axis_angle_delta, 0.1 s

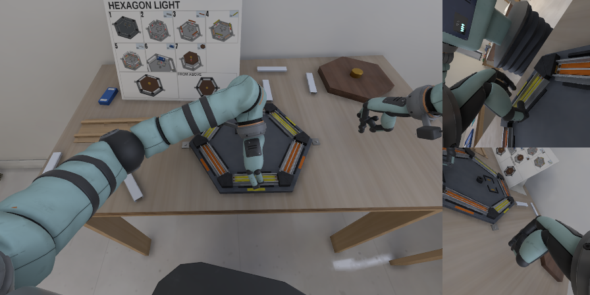R 540 -246 102, 0 0 -100, 73 68 0, 0, tips 18 37 67, 15 40 105, 5 37 62. L 398 -7 29, -4 -25 -97, 97 21 -10, 16, tips 14 -19 91, 14 -59 91, 6 -37 62. Base. Head 12 46. Camera 145 15 494, 57 15 -81, 21 -98 -3

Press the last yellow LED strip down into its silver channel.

right position: -0.5 0.9 0.0; rotation: 0.06 0.06 1.00 1.0; thumb: 0.1 0.1 0.0; index: 0.0 0.0 0.0; middle: 0.0 -0.1 0.0
left position: -0.2 0.9 2.0; rotation: 0.14 0.21 0.97 3.1; thumb: 0.0 0.0 0.0; index: 0.0 0.0 0.0; middle: 0.0 0.0 -0.1
base: 0.0 0.0 0.0
